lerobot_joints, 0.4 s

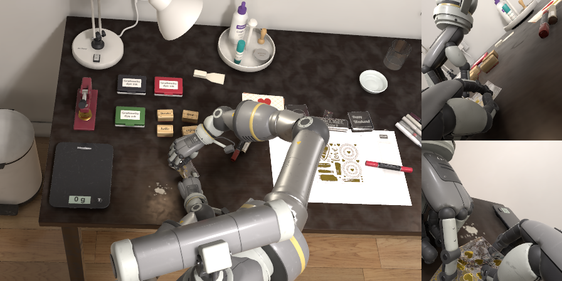R joints 108 73 -119 84 -20 49 73, 573 -352 790, 8 25 -96, 29 92 27, 0, tips 13 36 101, 18 47 104, 3 50 104, -11 46 102, -23 48 92. L joints 61 -17 -88 74 -14 -61 67, 502 -335 749, 28 -20 -94, -77 54 -35, 0, tips 27 -65 80, 24 -92 102, 5 -33 54, -8 -32 50, -18 -32 46. Torso joints 166. Camera -20 426 2360, 31 -48 -82, -72 -68 12
{"right_j1.pos": 107.7, "right_j2.pos": 73.3, "right_j3.pos": -118.7, "right_j4.pos": 83.9, "right_j5.pos": -20.2, "right_j6.pos": 49.1, "right_j7.pos": 72.8, "right_grip.pos": 0, "right_thumb_x.pos": 13.0, "right_thumb_y.pos": 35.8, "right_thumb_z.pos": 101.4, "right_index_x.pos": 17.8, "right_index_y.pos": 47.4, "right_index_z.pos": 103.9, "right_middle_x.pos": 3.5, "right_middle_y.pos": 50.1, "right_middle_z.pos": 104.0, "right_ring_x.pos": -10.6, "right_ring_y.pos": 46.3, "right_ring_z.pos": 102.5, "right_little_x.pos": -23.5, "right_little_y.pos": 47.9, "right_little_z.pos": 92.1, "left_j1.pos": 61.4, "left_j2.pos": -16.8, "left_j3.pos": -87.5, "left_j4.pos": 74.2, "left_j5.pos": -14.4, "left_j6.pos": -61.3, "left_j7.pos": 66.6, "left_grip.pos": 0, "left_thumb_x.pos": 27.3, "left_thumb_y.pos": -65.5, "left_thumb_z.pos": 79.6, "left_index_x.pos": 24.4, "left_index_y.pos": -92.1, "left_index_z.pos": 101.5, "left_middle_x.pos": 4.6, "left_middle_y.pos": -33.4, "left_middle_z.pos": 53.6, "left_ring_x.pos": -8.4, "left_ring_y.pos": -31.9, "left_ring_z.pos": 49.6, "left_little_x.pos": -18.4, "left_little_y.pos": -31.7, "left_little_z.pos": 45.6, "t1.pos": 166.5}

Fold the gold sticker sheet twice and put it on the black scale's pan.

{"right_j1.pos": 114.4, "right_j2.pos": 73.4, "right_j3.pos": -122.4, "right_j4.pos": 88.2, "right_j5.pos": -32.4, "right_j6.pos": 46.2, "right_j7.pos": 85.0, "right_grip.pos": 3, "right_thumb_x.pos": 13.1, "right_thumb_y.pos": 32.2, "right_thumb_z.pos": 103.0, "right_index_x.pos": 17.8, "right_index_y.pos": 48.3, "right_index_z.pos": 104.4, "right_middle_x.pos": 3.5, "right_middle_y.pos": 50.9, "right_middle_z.pos": 104.0, "right_ring_x.pos": -10.6, "right_ring_y.pos": 49.3, "right_ring_z.pos": 102.5, "right_little_x.pos": -23.5, "right_little_y.pos": 50.9, "right_little_z.pos": 92.1, "left_j1.pos": 61.5, "left_j2.pos": -16.9, "left_j3.pos": -87.5, "left_j4.pos": 73.9, "left_j5.pos": -13.8, "left_j6.pos": -61.4, "left_j7.pos": 66.2, "left_grip.pos": 0, "left_thumb_x.pos": 27.3, "left_thumb_y.pos": -65.7, "left_thumb_z.pos": 79.3, "left_index_x.pos": 24.2, "left_index_y.pos": -87.1, "left_index_z.pos": 103.1, "left_middle_x.pos": 4.1, "left_middle_y.pos": -33.3, "left_middle_z.pos": 53.5, "left_ring_x.pos": -8.4, "left_ring_y.pos": -32.0, "left_ring_z.pos": 49.4, "left_little_x.pos": -18.5, "left_little_y.pos": -31.1, "left_little_z.pos": 46.2, "t1.pos": 166.4}
